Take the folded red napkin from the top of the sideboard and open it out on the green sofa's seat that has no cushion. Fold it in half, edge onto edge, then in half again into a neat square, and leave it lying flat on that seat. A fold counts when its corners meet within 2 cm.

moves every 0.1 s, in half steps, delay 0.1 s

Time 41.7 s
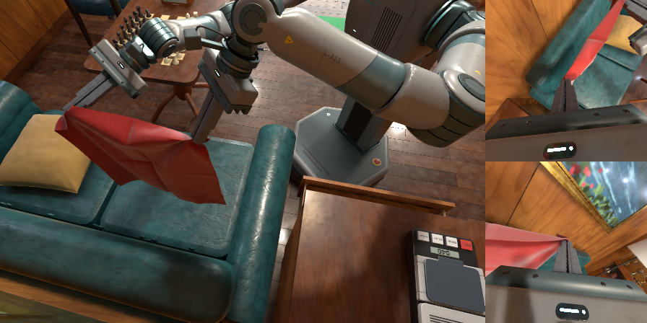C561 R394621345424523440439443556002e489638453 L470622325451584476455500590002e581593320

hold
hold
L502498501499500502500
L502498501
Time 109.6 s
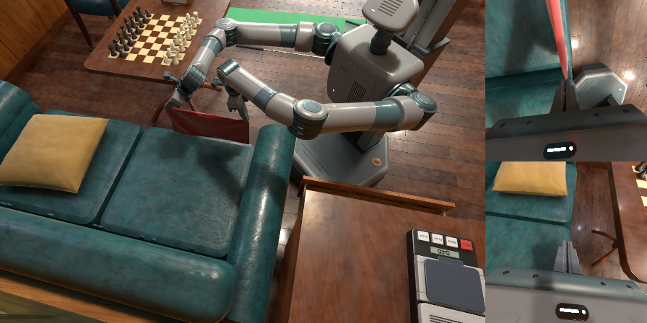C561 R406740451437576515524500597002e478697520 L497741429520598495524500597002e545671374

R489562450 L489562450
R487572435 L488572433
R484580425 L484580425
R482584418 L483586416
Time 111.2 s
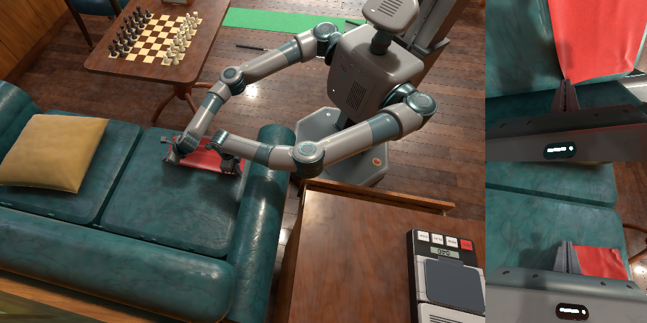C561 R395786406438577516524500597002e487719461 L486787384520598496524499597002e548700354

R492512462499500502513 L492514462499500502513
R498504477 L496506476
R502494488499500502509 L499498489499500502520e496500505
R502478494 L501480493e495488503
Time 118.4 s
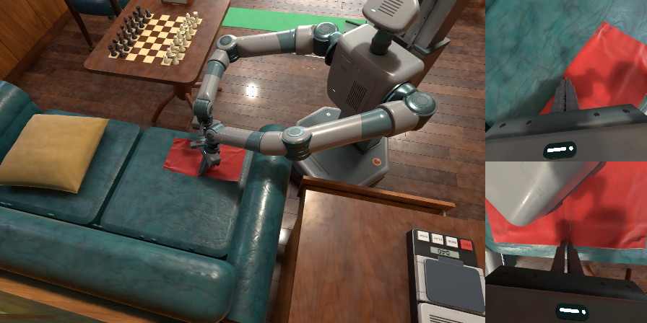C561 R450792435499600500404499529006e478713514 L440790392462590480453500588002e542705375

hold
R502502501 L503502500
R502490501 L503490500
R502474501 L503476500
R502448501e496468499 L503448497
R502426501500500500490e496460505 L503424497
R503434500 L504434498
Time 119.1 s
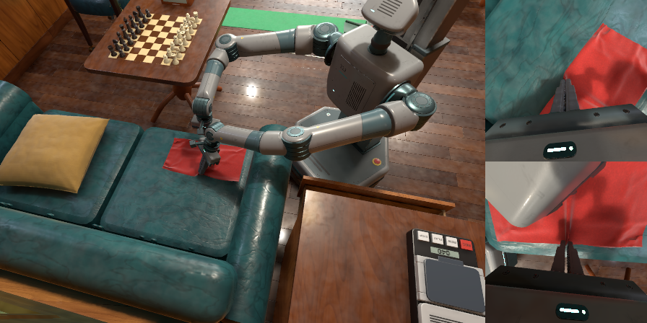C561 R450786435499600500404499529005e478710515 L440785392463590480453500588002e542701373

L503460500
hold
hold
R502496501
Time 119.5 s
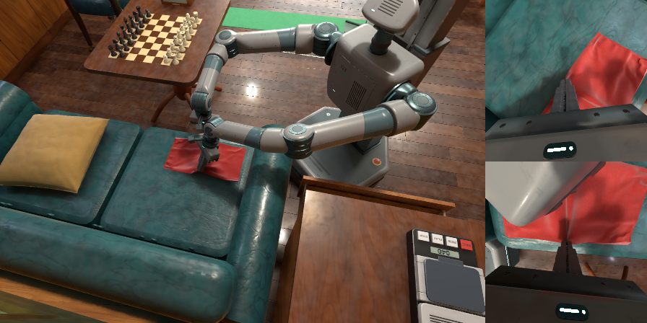C561 R450781435500600500404500529002e477707515 L441780392463591480453500588002e542698373

hold
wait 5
R509480495496500502500 L509480495503500500500
R519460490490498502500 L516460493505500497500
R532428480482496506500 L530430489509502495500
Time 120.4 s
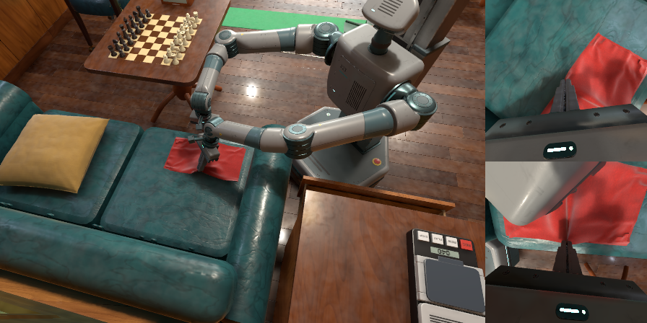C561 R451780434499600499404500529002e478707516 L441779391463591480453500588002e542696371

R544406474476494507500 L539408488514502493500e518442447
R550392471472494508500 L544396484516502493500e524432439
R552388468471494507500 L545392486518502491500
R546402473475494505500 L541404487516502490500
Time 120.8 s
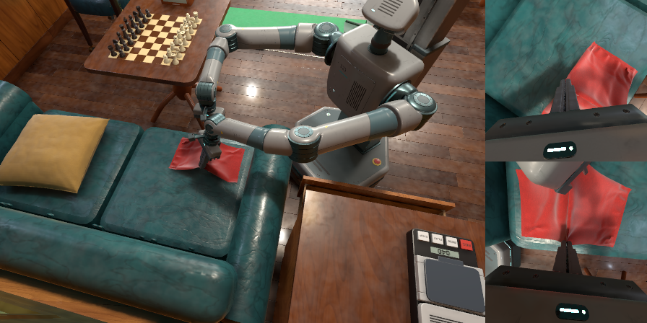C561 R457766431495599487404499526002e478702524 L446766389465593487453495588002e546686361

R539422478479496503500 L533422491512502492500
R524448486 L522450495
hold
hold
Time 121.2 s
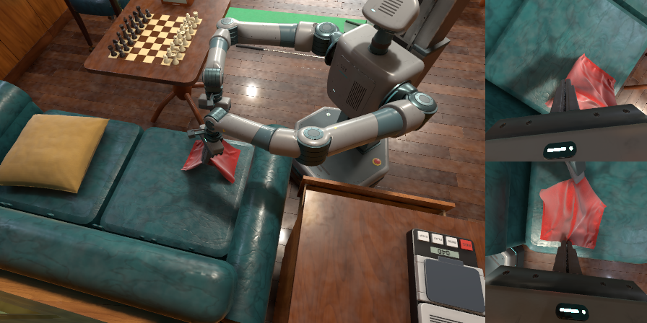C561 R462755427493597476403499524002e479699527 L451754388469595493454492588002e549680356

hold
hold
hold
hold
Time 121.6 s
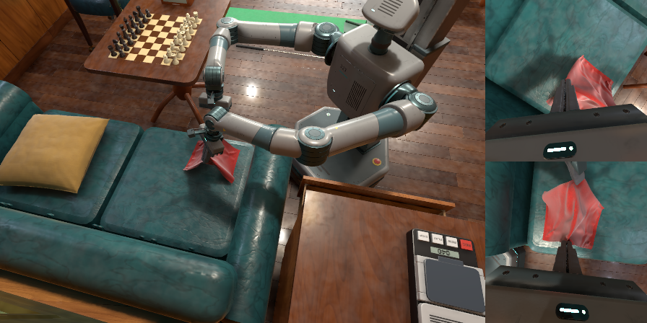C561 R463754427494597475403500524002e479699527 L451754388469595493454492588002e549680356

hold
hold
hold
hold
hold
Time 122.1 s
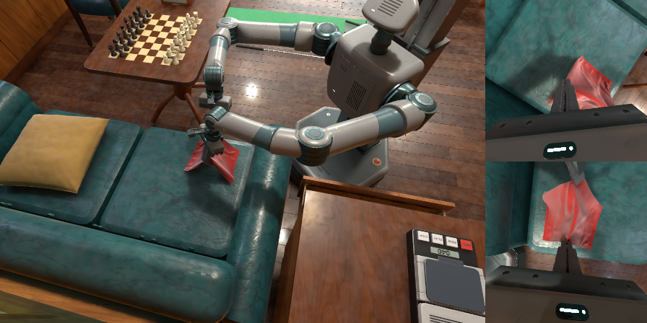C561 R463754427494597475403500524002e479699527 L451754388469595493454492588002e549680356

hold
hold
hold
hold
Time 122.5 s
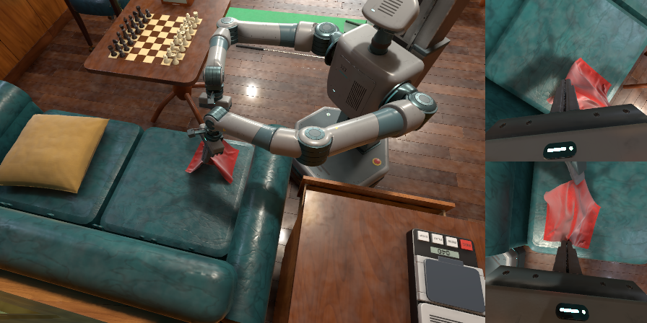C561 R463754427494597475403500524002e479699527 L451754388469595493454492588002e549680356

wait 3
R511482499497498500500 L513482497503500497500
R524462496493498502500 L524464493502500491500
R542432496490500502500 L539434488503500484500
R555414496487500503500 L552416484504500480500
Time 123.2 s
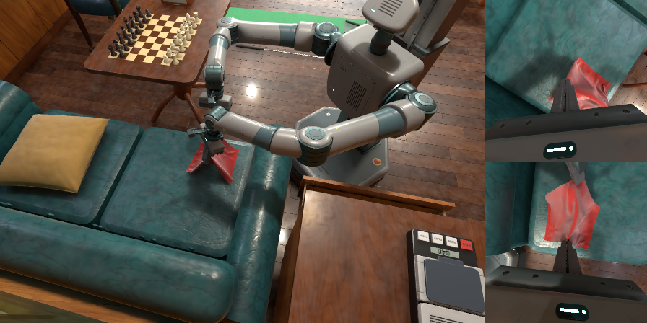C561 R464751427493596473403500524002e479698528 L453751387472596494454492588002e550678355

R565416494487500503500 L562418481503500477500
R569434492 L569436482503500474500e514464493
R566466489494500501500 L570468485506500474500e510478490
R559494489 L567498488506500474500e506498489
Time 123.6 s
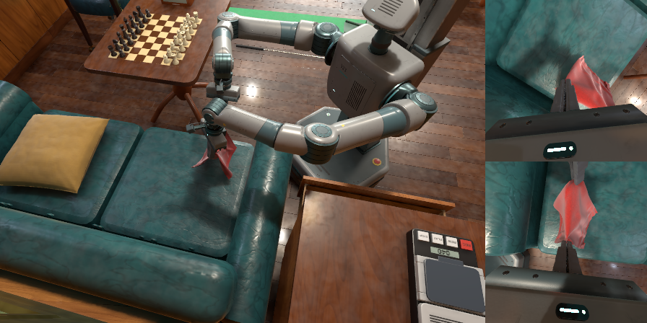C561 R474739426491594468403500524002e480694530 L462740385483599495453496588002e552672353

R538520492 L543522492505500481500
R513536497 L514538499
R483550504e502520510 L483550504500500500500
R463560511 L461560509496500507500
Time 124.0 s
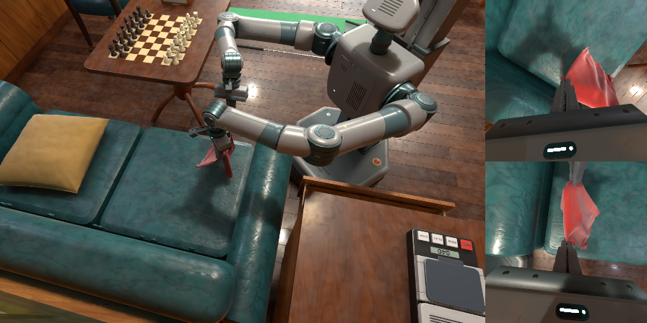C561 R479742425492594467403500524002e480696530 L468743383493600498453498588002e551675353

R443570515 L443570513494500516500
R431580518 L428578516494500523500
R422586519 L419584516493500531500
R419590519 L416586517492500532500e479556535
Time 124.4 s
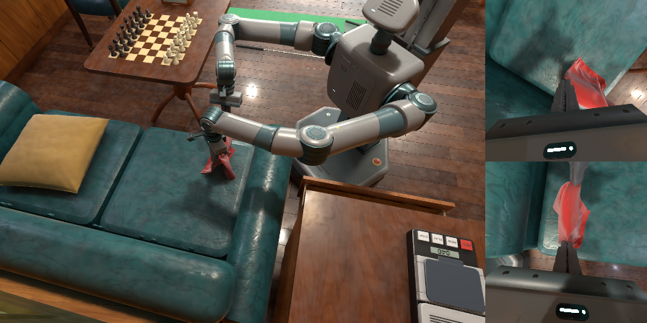C561 R470753427492594467403501524002e481701534 L459754385486599496453497588002e548683358

R418590521 L416586517493500533500e482556534
R420588522502500501500 L415582518493500533500
R418584524504500501500 L417578519494502536500
R418578521507500501500 L417574519495502537500
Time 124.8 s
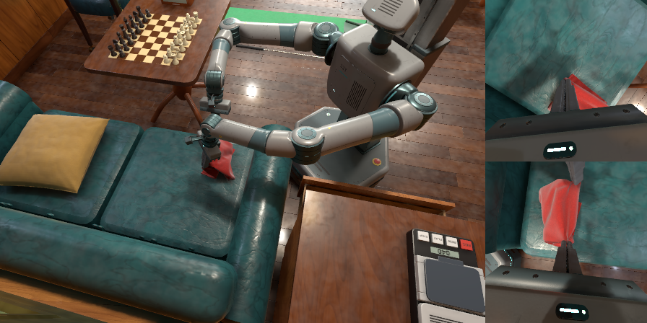C561 R457768430493594467403501524002e482708535 L446768388470595492453493588002e544691364

R418574521510500500500 L418568518495502537500
R418570521511500499500 L419564519497500539500
R421564520511500499500 L422558519497500539500
R425556519511500499500 L428552518498500537500
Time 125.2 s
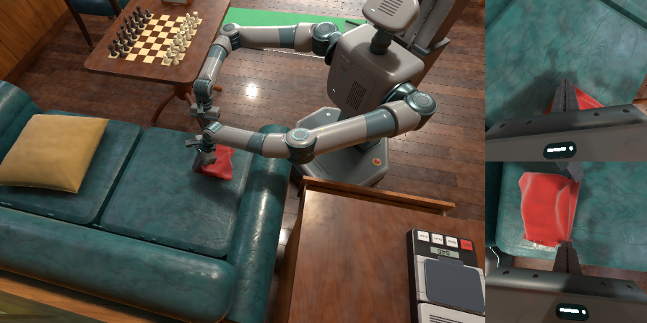C561 R444780433494596472403501524002e481712530 L432779391452587490456486589002e543702370

R434544518511500499500 L435540516498502534500
R442532514511500499500 L442530514499502530500
R451520512 L454520512500502526500
R464514509507500501500 L464512509499502520500
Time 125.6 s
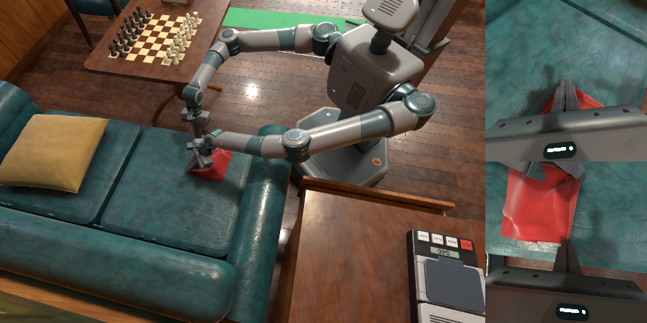C561 R432788436495597478403501524002e480714524 L421787394437577490460479589002e542710376

R478506505 L479506506
R490502502
hold
hold
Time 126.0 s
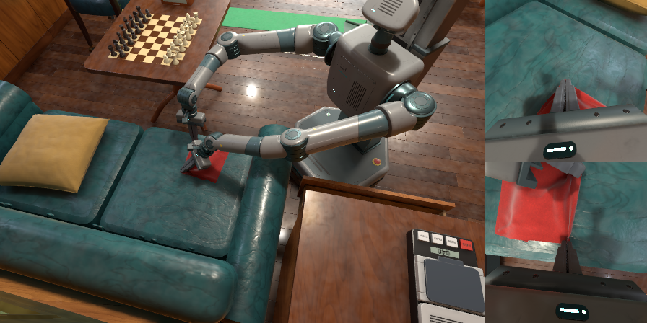C561 R429790437495598480403500524002e479714522 L418788395433573490462477590002e542713379

L503496500
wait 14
R510484498499500502500 L513484497501500496500
R522468495497500500500 L522470495502498488500
R539444491493500502500 L537446489502498478500e496450483
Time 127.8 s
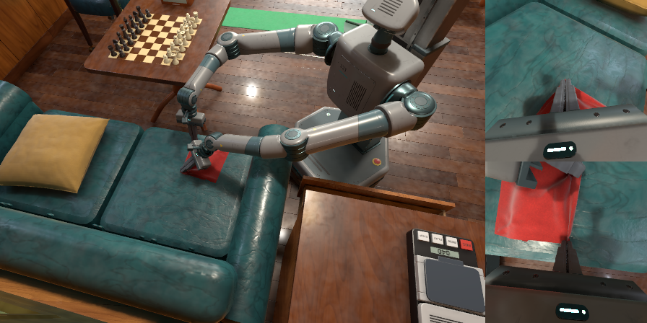C561 R430789437495598480403500524002e479713522 L418788395433574490462477589002e542712378

R554424488492500501500 L553428486501498470500
R568408483490500502500 L568410483502500466500
R578398481490500502500e505462538 L581400481502500466500
R587390479490500502500e505458535 L589394477502500466500
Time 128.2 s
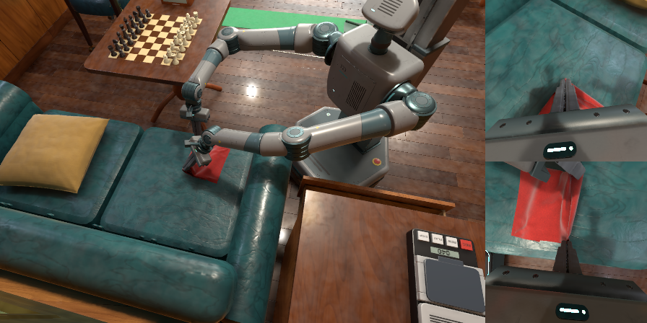C561 R439776434493596474403499524002e480709529 L427775393447584490457483589002e542699371

R592388480490500500500e504458529 L593392478504500467500
R595388479490500500500e504462524 L596390478504498467500
R595388479490498500500e503460518 L596390478504498467500
R594392477 L594394477503498468500
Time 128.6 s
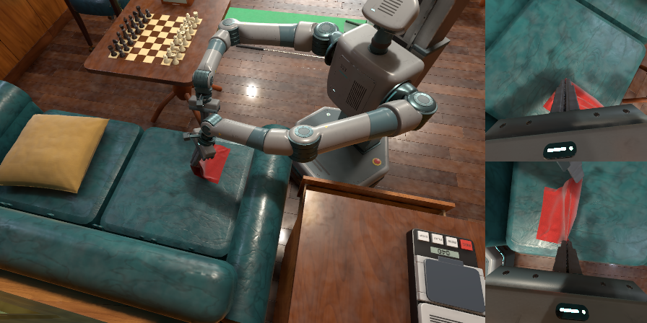C561 R452760432492595470403499525002e481702534 L440760390460591491455488588002e546685362

R592398477494498501500 L594400477504500470500
R592408477 L594408477506500471500
R592412477 L594414477506500471500
R590414478 L593416478506500474500
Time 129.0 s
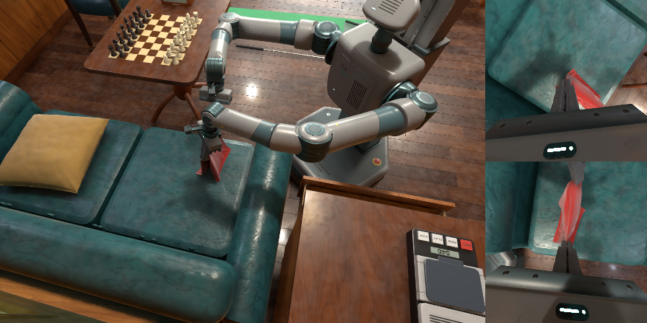C561 R466745428491594467403499524002e481696533 L454745386474596493453494588002e550674355

R587418479 L592420480506500474500e529450474
R583430481501500498500e494456466 L588432482506500477500
R576444483e494464469 L581444484504500480500
R561460486e496468476 L567462488504500485500
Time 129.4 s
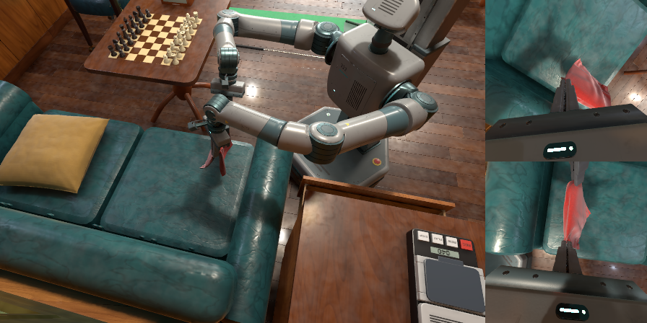C561 R479733425491594467403499524002e480689528 L468733383487599497453497588002e555667350

R547476490e497484479 L550476489503500490500
R528488494 L534488494
L517494496
hold
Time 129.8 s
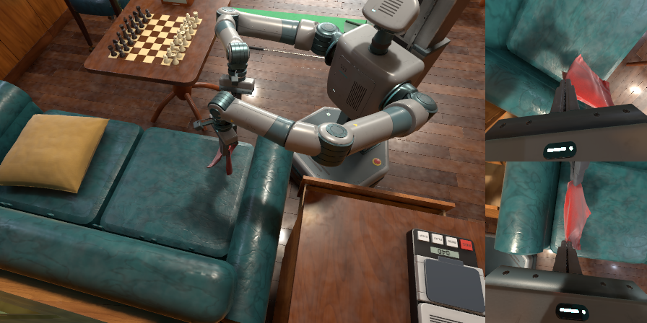C561 R486729423492594467403500524002e479687526 L475730382492600498453498588002e558665347

R504498498 L503498500498500499500
L503498500
hold
hold
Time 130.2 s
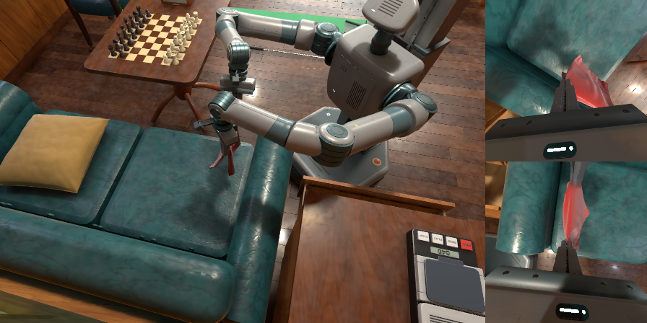C561 R487729423492594467403500524002e479687526 L476729382493600498453499588002e558665347

hold
hold
hold
hold
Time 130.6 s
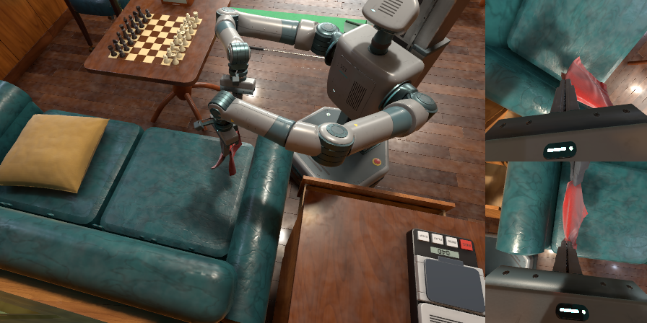C561 R487729423492594467403500524002e479687526 L476729382493600498453499588002e558664347

hold
hold
hold
hold
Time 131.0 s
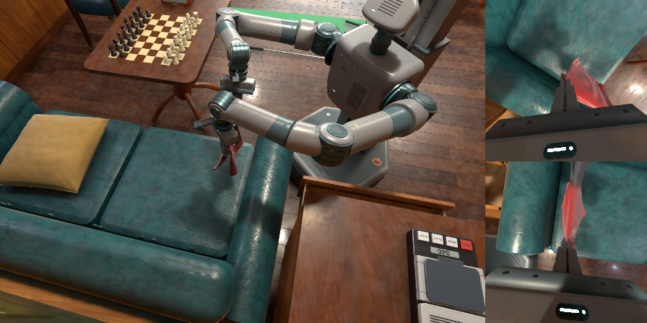C561 R487729423492594467403500524002e479687526 L476729382493600498453499588002e558664347

hold
hold
hold
hold
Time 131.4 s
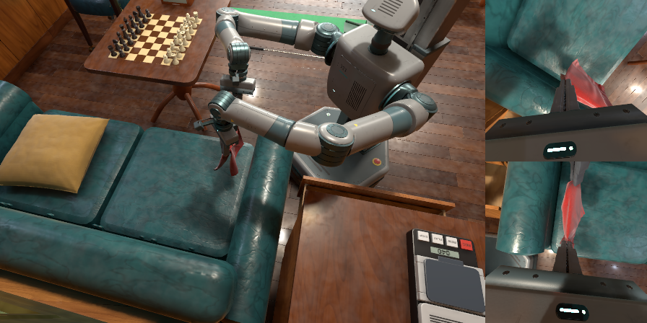C561 R487729423492594467403500524002e479687526 L476729382493600498453499588002e558664347

hold
hold
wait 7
R500512500 L500512500
R497528500 L497530500
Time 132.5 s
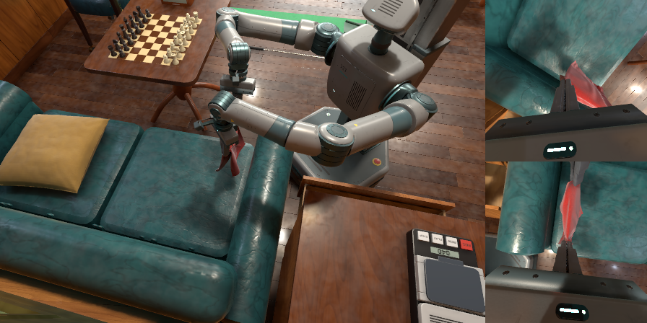C561 R487729423492594467403500524002e479687526 L476729382493600498453499588002e558665347

R489550504 L487552503500500503500
R478564505 L476564504
R460564511 L457564508499500507500
R443558515 L439556512497500510500
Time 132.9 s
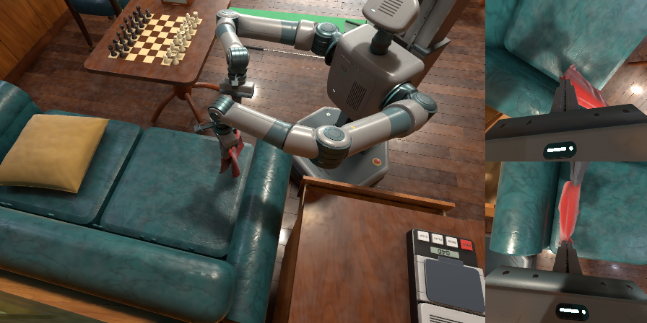C561 R484737423492594467403500524002e479692528 L473737382493600498453498588002e555670348

R428548518 L423546515494500516500
R421544520 L415542518493500521500
R417546522 L415544518494500523500
R414552523 L415550518494500526500e473538545
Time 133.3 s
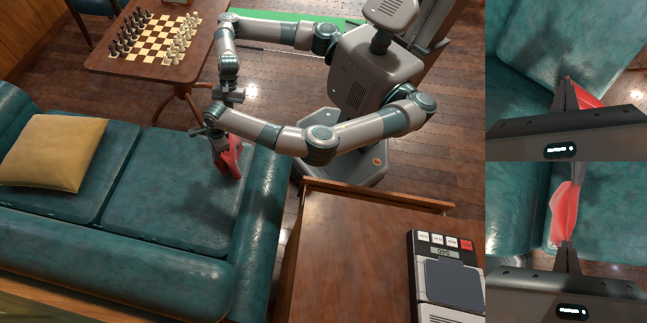C561 R473745426492594467403500524002e480697532 L461746384485599496453497588002e550677356

R417566522 L417564519496500527500
R418580521 L419576519494500529500
R422590519e505540509 L422586519496500530500
R425594519e503534503 L425592519496500530500
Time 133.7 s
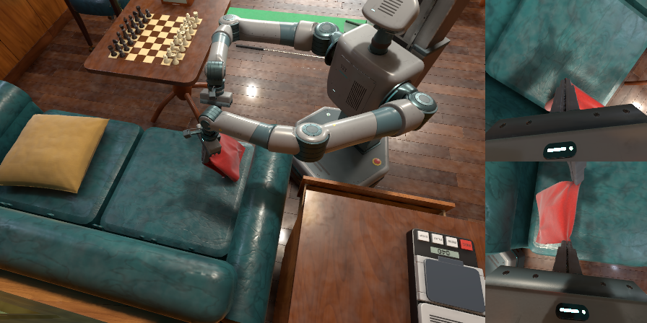C561 R458758430493594467403501524002e481703534 L446758388470595493454492588002e546685362

R427594520504500501500e501534493 L429590517495500532500
R429594520507500501500 L432588517496502533500
R432592517510500500500 L433586515496502533500
R435590516511502499500 L436586515496502533500
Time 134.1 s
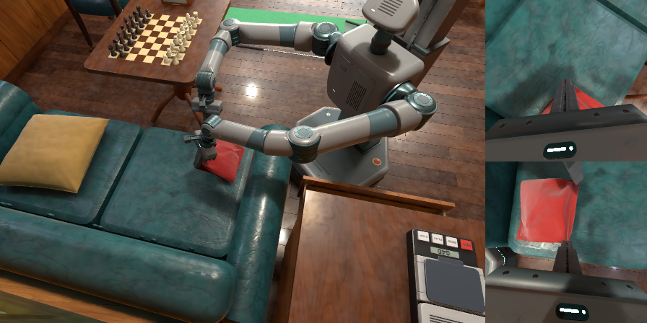C561 R447773433493595470403500524002e481708533 L435773391455589491456486589002e544695366

R436580515511502499500 L438578516496500533500
R438570516511500499500 L439566514497500532500
R440552516511500499500 L443548515499500530500e492560548
R446540515511500499500 L447534514498502527500
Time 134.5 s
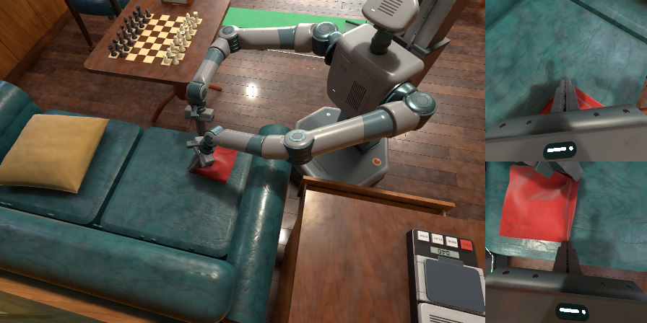C561 R438784435494597475403501524002e480713527 L426783393442581490458481589002e542707372

R454526512 L456522513498502522500
R464516509507500501500 L465514510499502517500
R478508505 L479506506
hold
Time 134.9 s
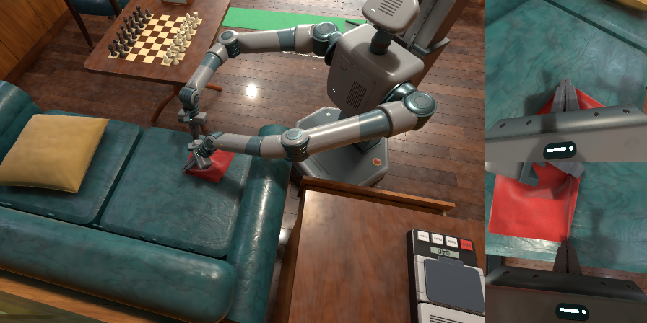C561 R430789437495598479403500524002e479714522 L419788395434574490462478590002e542712379

hold
L503498500
L503498500
hold
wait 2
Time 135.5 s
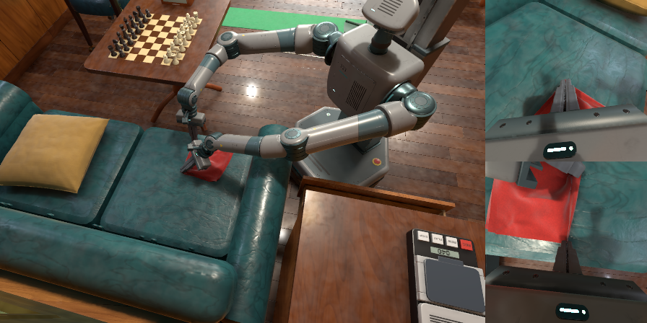C561 R429790437495598480403500524002e479714522 L418788395433573490462477589002e542713379

hold
R500496500500500500511 L503494500500500500514
R500492500500500500518 L503490500500500500522
R496478502 L500474500
R493462502 L500458500
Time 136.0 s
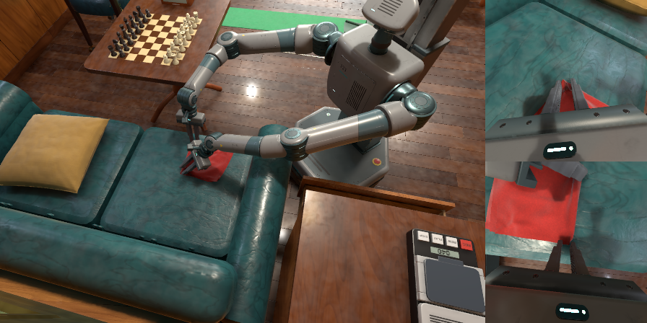C561 R429789437495598480403500524020e479713521 L418787395433573490462477589024e542712379

R493450502500506500500 L503442497
R498450499501512498500 L509438495500500497500
R512458492501524498500 L519442487499498492500
R526470488504534498500 L529450480500498487500e501456477
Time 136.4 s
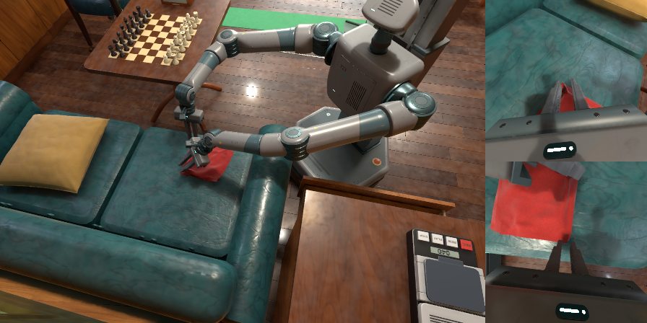C561 R428783437494598480404500527020e479710522 L418780395433574490462477590024e542706376

R538480482504542498500 L538458476500498484500
R542484483504546498503 L543460473498498483500
R544486482504548498500 L544462472500498482500
R545486483504548498500 L544462472500498482500
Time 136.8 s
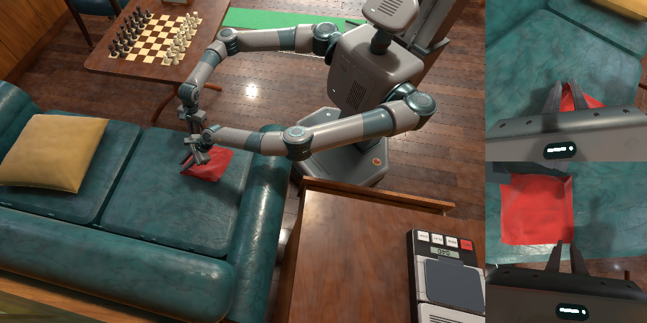C561 R433779435491598484412500548023e479709521 L423773391439579488459481589024e542699370

R546486481504548498500e495490481 L543462470498500480500
R546486481503548497500 L544464469498500480500
R546486481503548497500 L544462472498500480500
R546488481504548495500 L544466472500498482500
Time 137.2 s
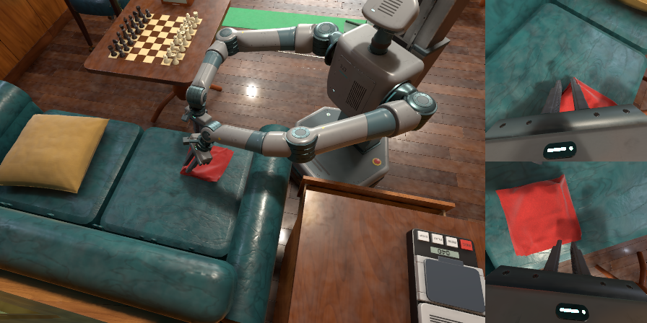C561 R441777432488599489430500572023e478707519 L430767386449585487456487589024e544693366

R546492481504548495500 L542470475498498483500
R545496480504548495500 L538476479500498484500
R545502480503548497500 L535482482500498484500
R546504478501548496500 L534484484501498486500
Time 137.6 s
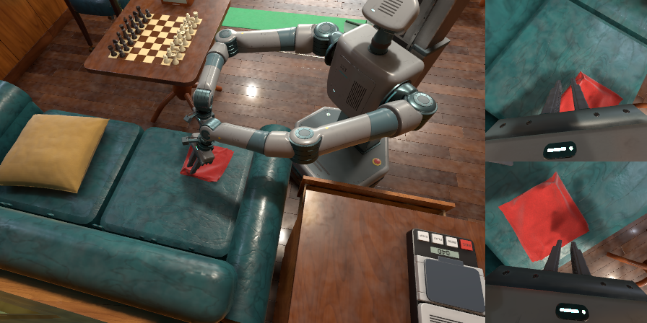C561 R448777429489599493452500588023e477707515 L436763382457589487455491589024e545689363

R546506478501548496500 L532486483501498486500
R548506480499548494500 L532488483501500486500
R548508480502548494500 L531488484501500486500
R548508480502548494500 L533490485501500486500e499492502
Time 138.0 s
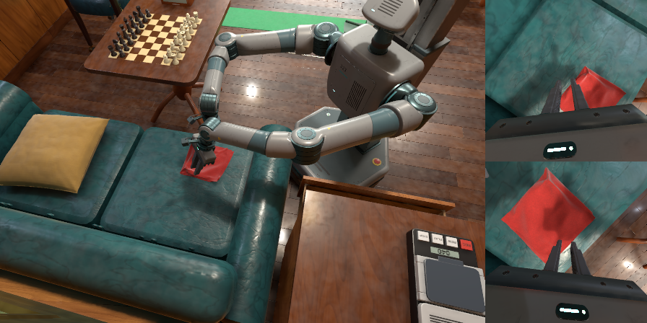C561 R454778426489599496473501596023e477709511 L440762380463592487454494588024e546688361

R546508478502548494500 L533490485501498486500
R549506478501548496500 L533490485500498487500
R547506477501548496500 L531488484500500487500
R546506478501548496500 L531488484500500487500
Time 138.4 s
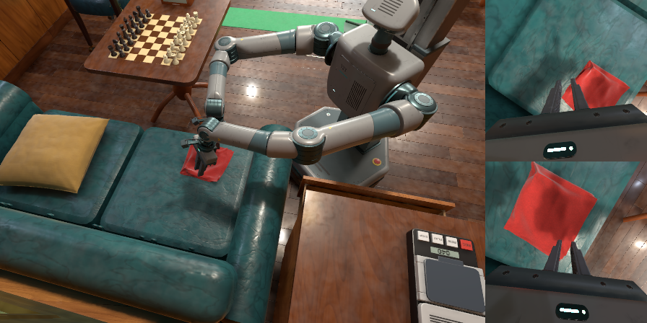C561 R462780422492600499499500600023e477711506 L445760378470595487453497588024e546686360

R539506481501542496500 L527488486500500487500
R533504485500532497500 L522490489
R520502491500520497500 L515494494
R511500496 L510496498500500497500
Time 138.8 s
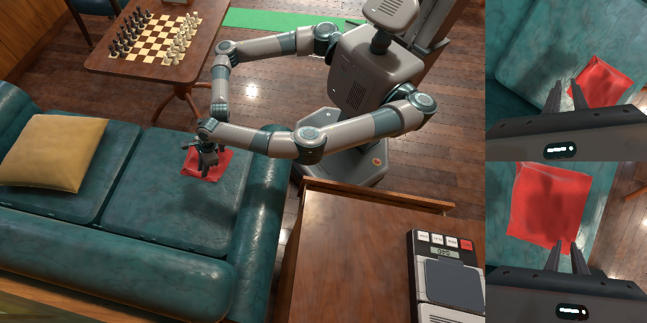C561 R467781419494600501521500598023e477713503 L449759375476596488453500588024e547685360

hold
hold
L503498500
hold
